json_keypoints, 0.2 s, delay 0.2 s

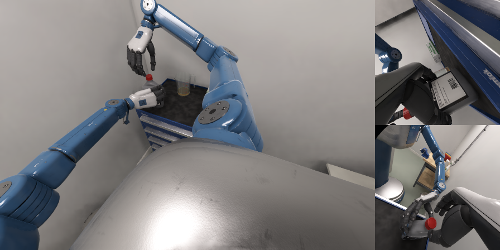R 582 -638 263, 1 0 -100, 15 99 1, 56, tips 21 27 177, 30 105 178, 6 105 178, -18 106 173, -39 109 155. L 583 -630 106, 38 -90 -21, 92 39 1, 110, tips 22 -2 177, 30 -133 178, 6 -134 178, -18 -134 173, -39 -131 154. Camera 89 -79 605, 26 -60 -76, -92 -40 0
{"right": {"points": [580.9, -638.2, 382.5, 576.4, -675.3, 262.3, 587.9, -600.0, 262.8], "thumb": [21.0, 27.4, 176.7], "index": [29.9, 104.5, 178.1], "middle": [5.9, 105.1, 177.7], "ring": [-18.1, 106.2, 172.6], "little": [-39.3, 108.8, 154.9]}, "left": {"points": [536.6, -521.9, 130.7, 642.3, -604.6, 106.6, 522.9, -655.1, 105.1], "thumb": [22.1, -2.5, 177.2], "index": [29.7, -133.2, 178.5], "middle": [5.5, -133.7, 178.1], "ring": [-17.7, -133.7, 172.6], "little": [-39.2, -130.7, 153.5]}}

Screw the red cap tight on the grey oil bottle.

{"right": {"points": [582.1, -637.6, 355.4, 577.4, -675.8, 235.5, 585.0, -599.8, 235.3], "thumb": [21.1, 27.3, 176.7], "index": [29.9, 104.1, 178.2], "ring": [-18.1, 105.7, 172.6], "little": [-39.3, 109.3, 154.9]}, "left": {"points": [536.7, -522.0, 130.6, 635.5, -607.7, 106.3, 529.7, -652.4, 105.3], "thumb": [22.9, -43.3, 174.9], "index": [29.5, -111.0, 179.3], "middle": [5.6, -120.6, 177.7], "ring": [-17.4, -127.6, 172.8]}}
